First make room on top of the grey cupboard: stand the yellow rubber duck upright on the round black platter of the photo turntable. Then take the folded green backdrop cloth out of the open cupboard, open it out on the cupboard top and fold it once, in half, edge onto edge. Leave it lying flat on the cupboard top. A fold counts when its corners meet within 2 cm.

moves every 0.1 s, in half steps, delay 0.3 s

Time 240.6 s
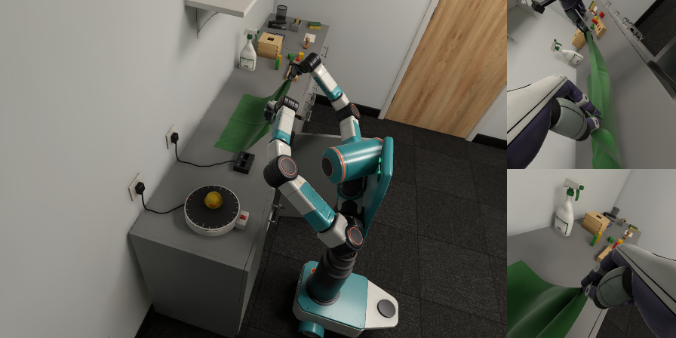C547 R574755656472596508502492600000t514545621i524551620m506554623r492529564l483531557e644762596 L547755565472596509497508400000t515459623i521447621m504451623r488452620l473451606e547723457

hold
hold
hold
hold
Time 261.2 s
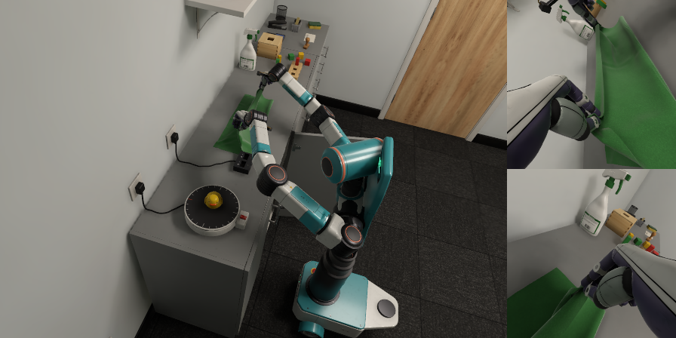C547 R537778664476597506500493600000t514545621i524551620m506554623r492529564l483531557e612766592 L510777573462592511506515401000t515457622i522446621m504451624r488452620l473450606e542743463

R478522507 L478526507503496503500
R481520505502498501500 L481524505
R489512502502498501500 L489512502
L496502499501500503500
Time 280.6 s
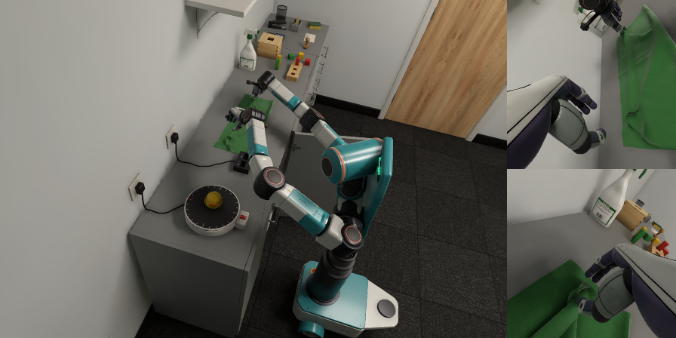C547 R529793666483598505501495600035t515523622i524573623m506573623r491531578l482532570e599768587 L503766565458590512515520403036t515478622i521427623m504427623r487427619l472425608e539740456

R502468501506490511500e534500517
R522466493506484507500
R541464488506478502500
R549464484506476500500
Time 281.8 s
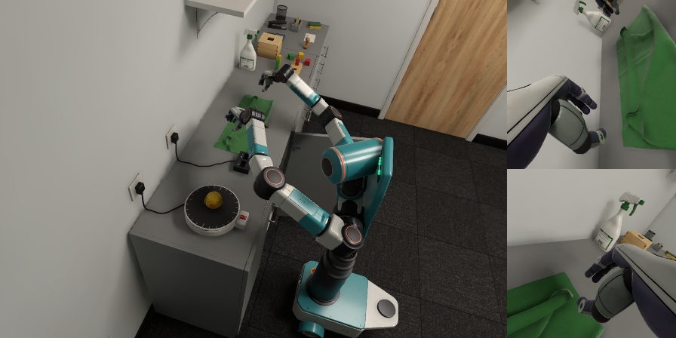C547 R539776663471595509474484595035t515523622i524573623m506573623r491531578l482532570e623768594 L503766565458590512515520403036t515478622i521427623m504427623r487427619l472425608e539740456

L507508503503492497500t500498500i500501500m500501500r500501500l500501500
L514522508509482493500t500494500i500504500m500504500r500505500l500505500
L519530512515476489500t500491500i500508500m500508500r500508500l500508500
L520534514516472487500t500490500i500510500m500510500r500510500l500510500
L522536515516470487500t500490500i500510499m500510500r500510500l500506500
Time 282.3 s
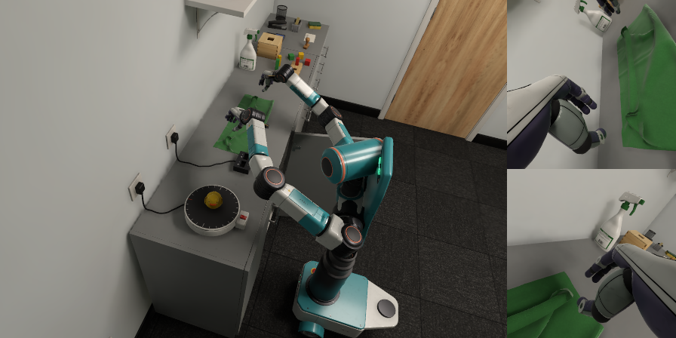C547 R539776663472596508474484595035t515523622i524573623m506573623r491531578l482532570e623768594 L503767566459590512517521404035t515477622i521428623m504427623r487427619l472425608e539740456

L524536516516470487500t501490497i500506499m500502499r500505500l500505500
L523536513516470487500t500501500i500499500m500501500r500501500l500501500e503526520
L521536512516470487500t500500501i500501500m500503501r500501500l500503500e503532520
L521536512516470487500t501493497i500506498m500502499e506530524
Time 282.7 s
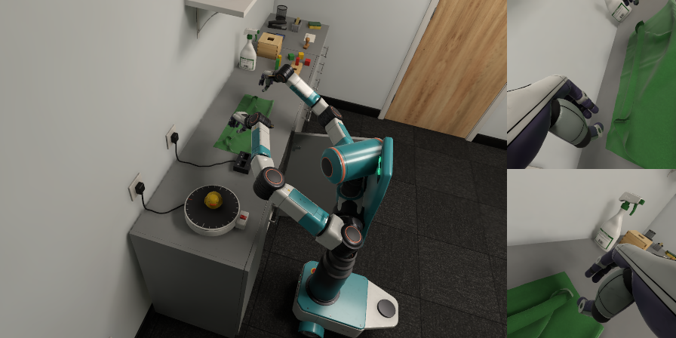C547 R539776663472596508474484595035t515523622i524573623m506573623r491531578l482532570e623768594 L508775569465592515539529413013t515466622i521438623m504438623r487438619l472436608e539742458

L520538514515470489500t503475488i499517495m500507497
L512540513512476490500t500499500i500499500m500501500r500501500
L505544510509482493500t500501501i500498501m500501501
L493542508506490496500t499508504i500497501m500498502e502538511
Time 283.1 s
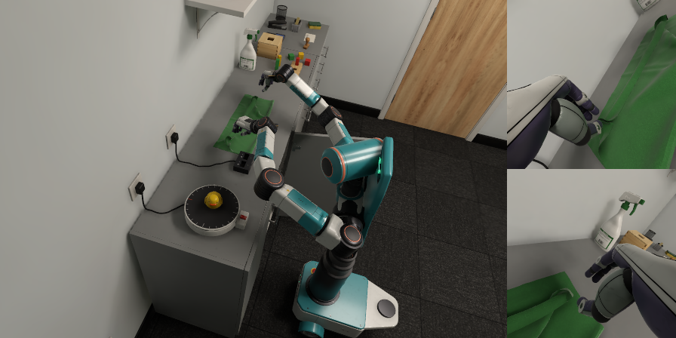C547 R539776663472596508474484595035t515523622i524573623m506573623r491531578l482532570e623768594 L513783572471594519561533428005t516462621i521442622m504441623r487441619l472439608e540748462

L484538507e499546508
L474528505500498500500i500499500
L470518506
L468506505
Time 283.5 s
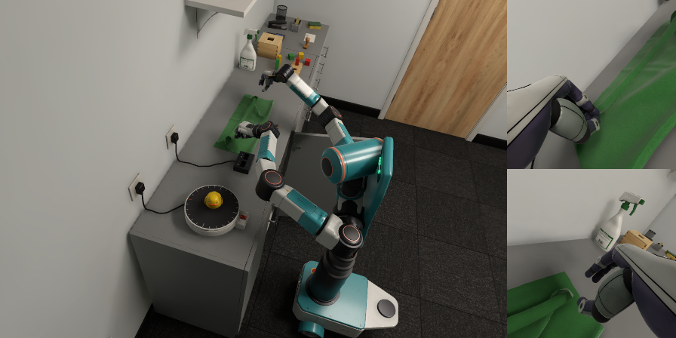C547 R539776663472596508474484595035t515523622i524573623m506573623r491531578l482532570e623768594 L514792575473594521572534440000t516457620i521443622m504443622r487441619l472439608e541756466

L468502505
L466500504
L467498502
L466498500
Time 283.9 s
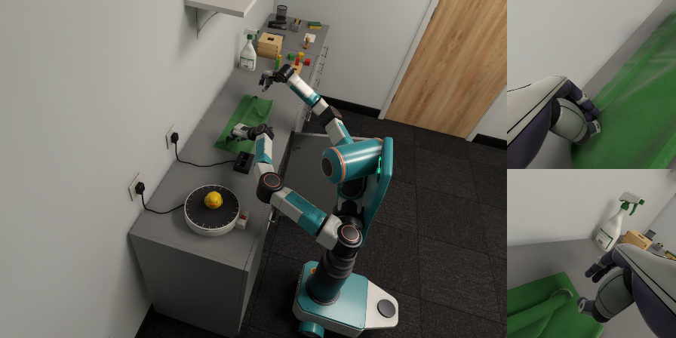C547 R539776663472596508474484595035t515523622i524573623m506573623r491531578l482532570e623768594 L507797576473594521573534441005t515462622i521442622m504442623r487441619l472439608e542761468

L465498497
L466498493
L468498494
L467498492502502501500
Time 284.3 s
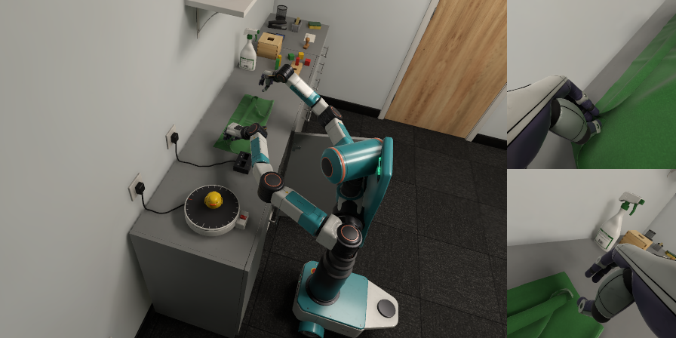C547 R539776663472596508474484595035t515523622i524573623m506573623r491531578l482532570e623768594 L499797577473594521573534441005t515462622i521442622m504442623r487441619l472439608e544762470

L467498492502504501500
L465500491501506503500
L467498492503508503500
L468496490505510504500
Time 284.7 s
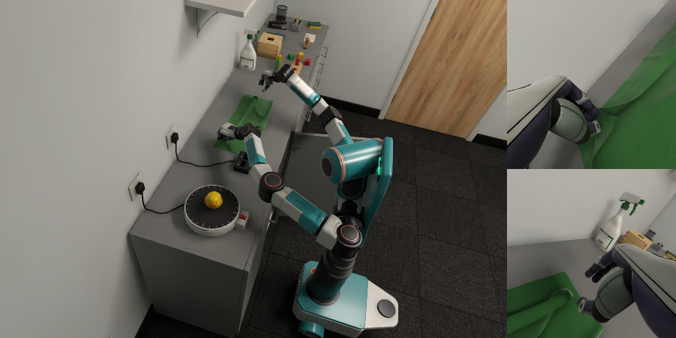C547 R539776663472596508474484595035t515523622i524573623m506573623r491531578l482532570e623768594 L492797576473594522572535440005t515462622i521442622m504442623r487441619l472439608e544763470

L470492489505510504500
L483476489504506506500e488486482
L497460490504504506500
L508450490505502504500
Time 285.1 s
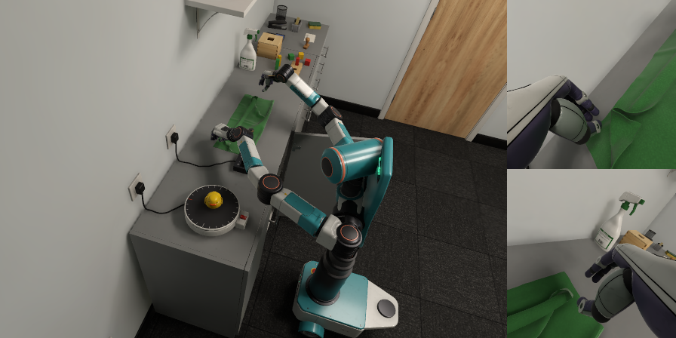C547 R539776663472596508474484595035t515523622i524573623m506573623r491531578l482532570e623768594 L484797574473593525568537437005t515462622i521442622m504442623r487441619l472439608e542764469

L512450490504502501500e486470475
L526450489501508503500e482464468
L541454483499516502500
L553458480498524499500
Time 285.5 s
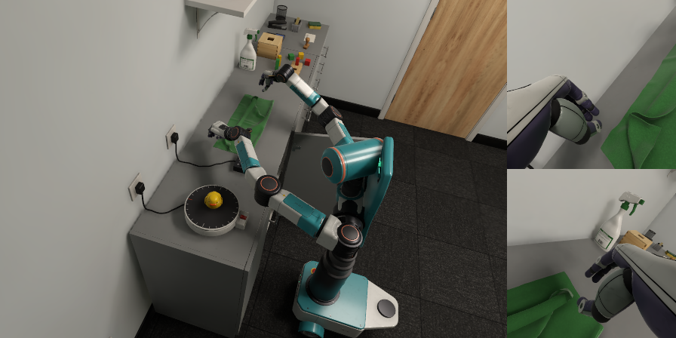C547 R539776663471595508474484595035t515523622i524573623m506573623r491531578l482532570e623768594 L482791572470591529564541435005t515462622i521442622m504442623r487441619l472439608e539761464

L562462479497530497500
L567464481497534497500
L565464480497532497500e485482460
L554470482497528497500e491482469
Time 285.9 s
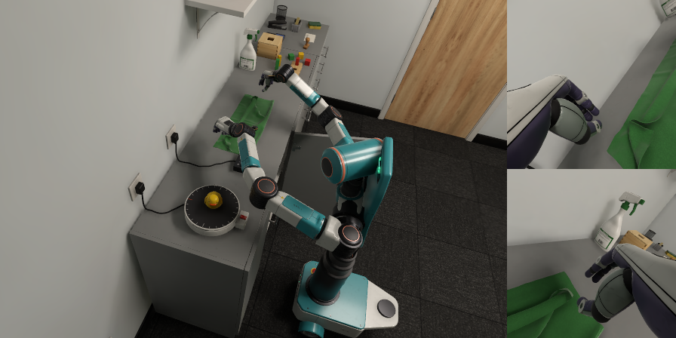C547 R539776663472596508474484595035t515523622i524573623m506573623r491531578l482532570e623768594 L489781569472590532558543430005t515462622i521442622m504442623r487441619l472439608e535754455

L541476488497522497500
L522488493
L507496498500504500500
hold
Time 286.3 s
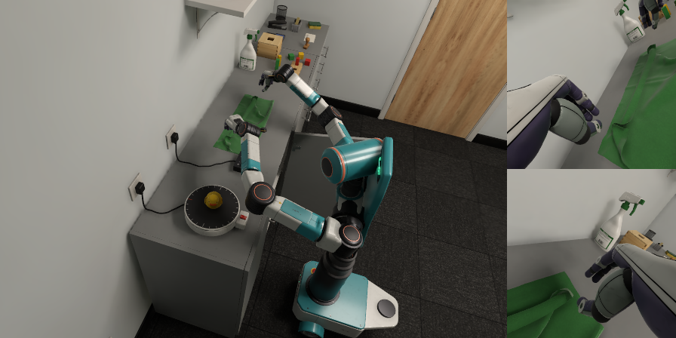C547 R539776663472596508474484595035t515523622i524573623m506573623r491531578l482532570e623768594 L505772565482592536538540417005t515462622i521442622m504442623r487442619l472439608e531751446

hold
hold
hold
R499504502506492500500t500497500i500503500m500503500 L499506504498492499500t500505500i500496501m500496500r500496500l500496500
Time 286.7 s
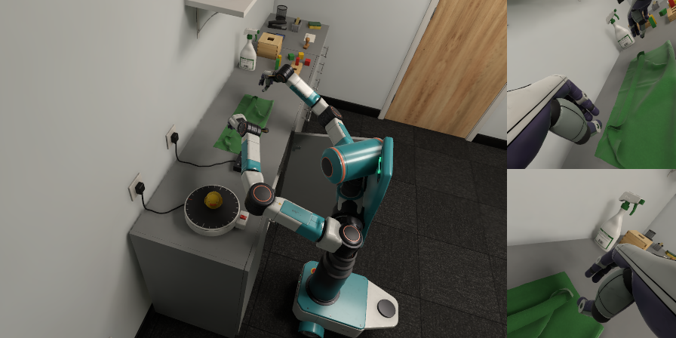C547 R539776663472596508474484595035t515523622i524573623m506573623r491531578l482532570e623768594 L507771564485592536534539415005t515462622i521442622m504442623r487442619l472439608e531750445

R496510505513486499500t500495500i500505500m500505500 L494512510499486497500t500508500i500492502m500492500r500492500l500492500
R495514507518480498500 L494516517499482497500t501511500i500490501m500490500r500491500l500490500
R493516506520476499500 L492520516498478499500t501511500i500489501m500489500r500490500l501492500
R497518507520476499500 L490518515498476499500t500511500i500489500m500489500r500489500l501492500
R495518507520476499500 L492518516498476499500t500509500i500491500m500491500r500491500l500492499
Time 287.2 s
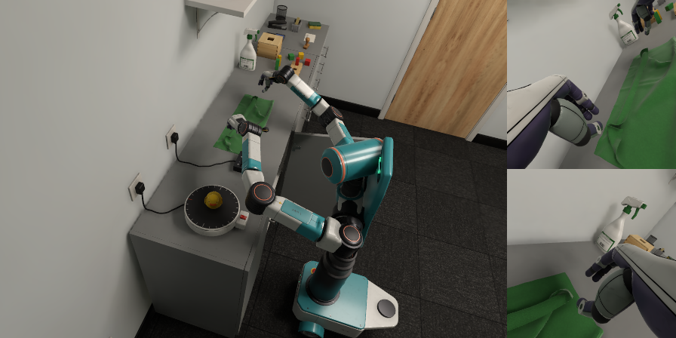C547 R539777664471595511469480593040t515520622i524576623m506576623r491531578l482532570e625769595 L507772565484592535539538416014t514467622i521438623m504438623r487437619l472435608e532750447

R495518509522476500500 L489522517498478499500i500495499l500494499
R495518509522476500500 L489522517498478499500
R495520507520476499500 L488522519498474499500
R493524506519476501500 L488526521498472499500
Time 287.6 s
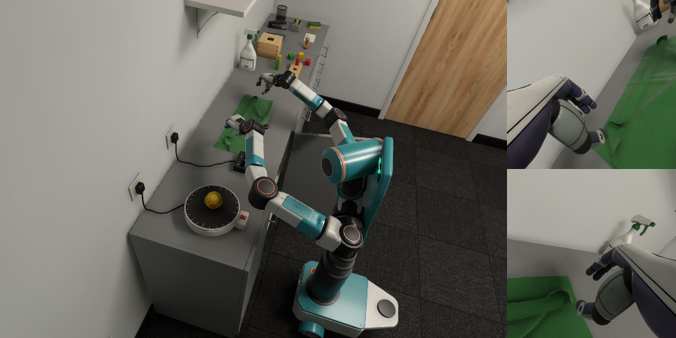C547 R537781666470593521452467581045t515518622i524578623m506578623r491531578l482532570e630771595 L504777569479593530554537424040t515480622i521424624m504424623r487424619l473424607e534750453

R495530509518476503500 L485530522498472499500
R495534509516476504500 L483530521498472499500
R495534507509482504500 L484528520500476500500
R496530505505488504500 L485524516500480500500
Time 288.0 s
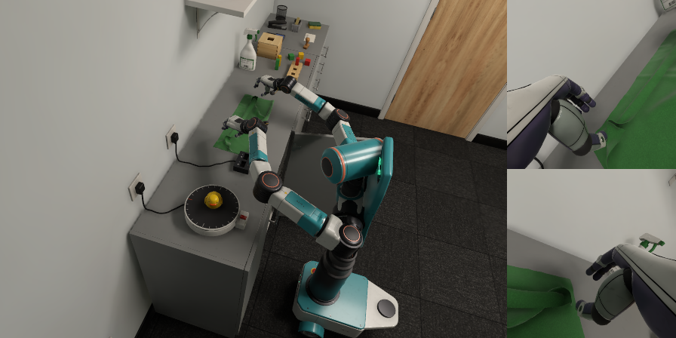C547 R535786668466589529438455565045t515518622i524578623m506578623r491531578l482532570e635773595 L501782573475594524568535435045t515482622i521422623m504422623r487422619l473421607e540752463

R497516501 L490514509500488500500
R500504500499498502500
hold
R501498498 L501498498
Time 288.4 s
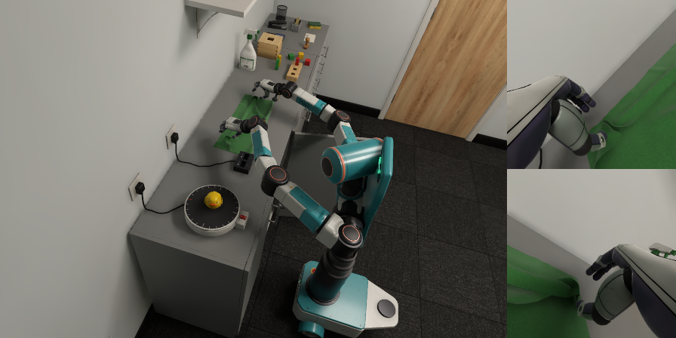C547 R534793670460586531432449552045t515518622i524578623m506578623r491531578l482532570e636775595 L498788577472594519578534447045t515482622i521422623m504422623r487422619l473421607e548756474

L500500500
R497502501 L497510501499504502500
R493506502 L494522504499508502500
R489508502 L492526503502508501500e493510495
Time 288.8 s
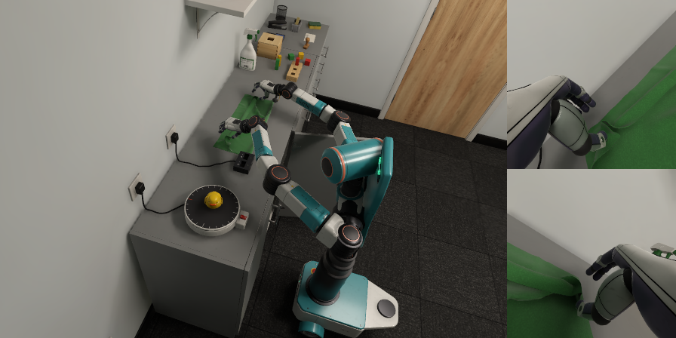C547 R534794670458585531431448551045t515518622i524578623m506578623r491531578l482532570e636775595 L497790577472594518580534450045t515482622i521422623m504422623r487422619l473421607e549757475

R489504502 L495520502502508501500
R489500502502500501500 L497514501
R489498502 L500512500
R488498504 L502510501
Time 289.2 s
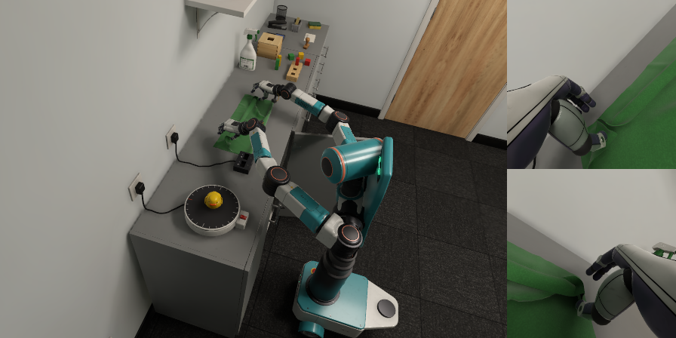C547 R532796670458585531431448551045t515518622i524578623m506578623r491531578l482532570e634776595 L496794578472594520577534447045t515482622i521422623m504422623r487422619l473421607e548759475

R488498504 L501508498
hold
hold
L502498501
